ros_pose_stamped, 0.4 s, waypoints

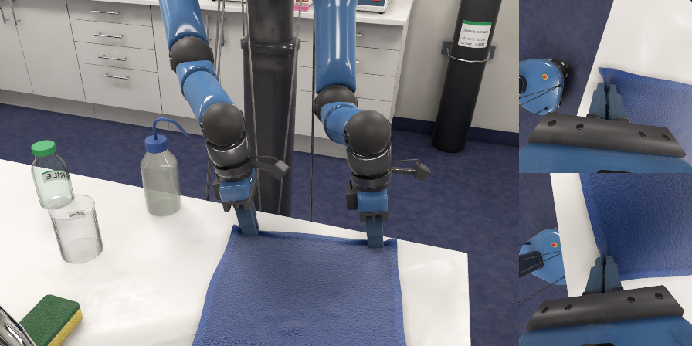R 570 181 17, -3 20 -98, 98 17 1, 7. L 525 416 16, -2 17 -98, 98 18 1, 8. Camera 1274 441 600, -81 -28 -52, -32 95 0
right_pose: {position: {x: 0.5699, y: 0.1808, z: 0.0166}, orientation: {x: -0.639, y: -0.762, z: -0.068, w: 0.077}}
right_gripper: {position: 0.0067}
left_pose: {position: {x: 0.5250, y: 0.4156, z: 0.0164}, orientation: {x: -0.639, y: -0.764, z: -0.061, w: 0.064}}
left_gripper: {position: 0.0083}

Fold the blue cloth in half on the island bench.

right_pose: {position: {x: 0.5782, y: 0.1814, z: 0.0106}, orientation: {x: -0.639, y: -0.762, z: -0.064, w: 0.080}}
right_gripper: {position: 0.0037}
left_pose: {position: {x: 0.5327, y: 0.4182, z: 0.0104}, orientation: {x: -0.642, y: -0.762, z: -0.055, w: 0.067}}
left_gripper: {position: 0.0053}
